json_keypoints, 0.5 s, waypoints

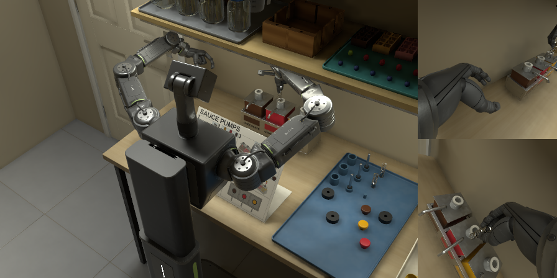R 599 -9 264, -1 0 -100, 91 42 -1, 9, tips 14 28 104, 21 49 106, 5 50 105, -9 36 47, -18 35 43. L 580 359 243, -16 -62 -77, -97 25 0, 49, tips 13 -8 104, 20 -70 106, 5 -70 106, -8 -34 55, -18 -33 50. Base. Camera -767 -805 1391, 56 50 -66, 62 -78 -6
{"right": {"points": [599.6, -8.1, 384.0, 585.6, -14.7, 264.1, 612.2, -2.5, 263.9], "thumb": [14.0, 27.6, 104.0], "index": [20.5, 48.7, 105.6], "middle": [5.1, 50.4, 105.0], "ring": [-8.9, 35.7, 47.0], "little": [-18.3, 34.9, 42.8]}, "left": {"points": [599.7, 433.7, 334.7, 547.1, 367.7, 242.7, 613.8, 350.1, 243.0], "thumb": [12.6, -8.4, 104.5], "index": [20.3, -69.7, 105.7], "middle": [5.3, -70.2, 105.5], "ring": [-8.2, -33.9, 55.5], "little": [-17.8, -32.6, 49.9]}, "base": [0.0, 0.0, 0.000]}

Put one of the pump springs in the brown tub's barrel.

{"right": {"points": [628.1, 109.8, 383.1, 619.1, 105.5, 263.1, 637.1, 114.1, 263.1], "thumb": [14.8, 35.9, 101.4], "index": [19.3, 43.5, 103.5], "middle": [4.9, 46.1, 103.1], "ring": [-9.1, 36.0, 47.0], "little": [-18.0, 34.9, 42.8]}, "left": {"points": [599.6, 433.6, 334.9, 547.0, 367.7, 242.9, 613.5, 350.1, 243.1], "thumb": [12.9, -7.7, 104.5], "index": [20.3, -69.5, 105.7], "middle": [5.2, -70.3, 105.5], "little": [-17.5, -32.5, 49.8]}, "base": [-0.1, 0.0, 0.000]}
